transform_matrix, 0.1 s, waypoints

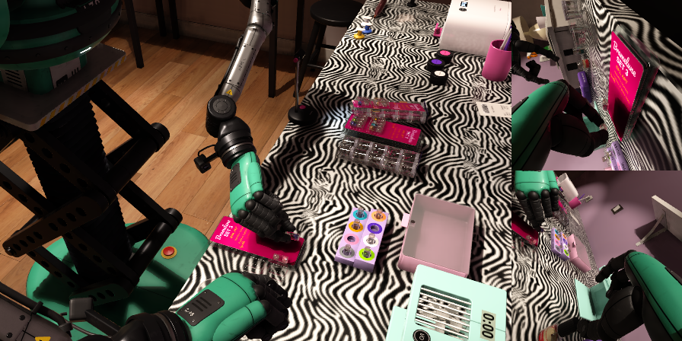R 558 -320 115, 48 32 -82, 24 85 47, 40, tips 15 9 125, 15 84 126, 6 43 74, -10 40 66, -22 40 60. L 511 -105 40, 84 1 -55, -2 100 -1, 0, tips 15 -37 125, 16 -57 126, 7 -44 66, -10 -42 59, -21 -40 53. Camera 658 -595 614, -28 70 -66, 93 37 0
right matrix: -0.844 0.240 0.480 0.558 0.422 0.850 0.315 -0.320 -0.333 0.468 -0.818 0.115; gripper: 0.040; thumb: 0.015 0.009 0.125; index: 0.015 0.084 0.126; middle: 0.006 0.043 0.074; ring: -0.010 0.040 0.066; little: -0.022 0.040 0.060
left matrix: -0.550 -0.024 0.835 0.511 -0.023 1.000 0.013 -0.105 -0.835 -0.012 -0.550 0.040; gripper: 0.000; thumb: 0.015 -0.037 0.125; index: 0.016 -0.057 0.126; middle: 0.007 -0.044 0.066; ring: -0.010 -0.042 0.059; little: -0.021 -0.040 0.053

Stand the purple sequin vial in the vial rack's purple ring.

right matrix: -0.842 0.242 0.482 0.558 0.422 0.852 0.311 -0.319 -0.335 0.465 -0.819 0.115; gripper: 0.039; thumb: 0.015 0.008 0.124; middle: 0.006 0.043 0.073; little: -0.021 0.039 0.059
left matrix: -0.581 -0.104 0.807 0.513 -0.129 0.991 0.035 -0.104 -0.804 -0.084 -0.589 0.046; thumb: 0.016 -0.044 0.122; index: 0.017 -0.050 0.123; middle: 0.007 -0.044 0.068
